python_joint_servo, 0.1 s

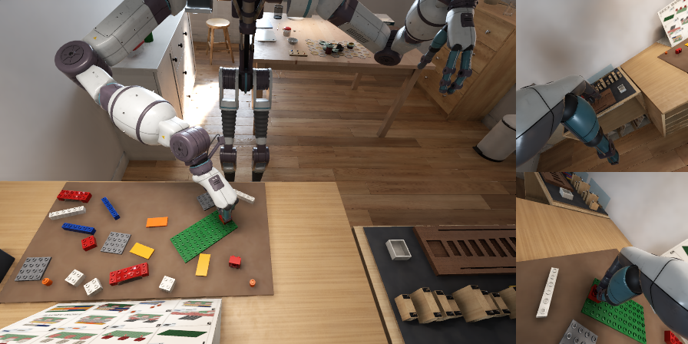R joints 72 44 -79 101 49 -48 26, 699 -90 58, 0 0 -100, 80 60 0, 0, tips 19 49 154, 25 63 155, 9 54 89. L joints 8 59 44 127 70 -100 14, 454 544 411, 0 0 -100, -100 0 0, 119, tips 21 13 152, 30 -130 154, 6 -130 154. Torso joints 532. Base. Camera 1140 -51 748, -66 9 -74, 6 100 6
right.servo_j([1.258, 0.767, -1.373, 1.756, 0.860, -0.844, 0.455])
right.gripper.move(0.000)
right.move_thumb(0.019, 0.049, 0.154)
right.move_index(0.025, 0.063, 0.155)
right.move_middle(0.009, 0.054, 0.089)
left.servo_j([0.143, 1.034, 0.774, 2.216, 1.229, -1.747, 0.237])
left.gripper.move(0.119)
left.move_thumb(0.021, 0.013, 0.152)
left.move_index(0.030, -0.130, 0.154)
left.move_middle(0.006, -0.130, 0.154)
torso.move(0.532)
base.move(0.000, 0.000, 0.000)

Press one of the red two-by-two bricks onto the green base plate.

right.servo_j([1.253, 0.763, -1.374, 1.745, 0.859, -0.836, 0.452])
right.move_thumb(0.021, 0.052, 0.153)
right.move_index(0.025, 0.065, 0.155)
right.move_middle(0.009, 0.054, 0.091)
left.servo_j([0.145, 1.037, 0.770, 2.214, 1.229, -1.744, 0.239])
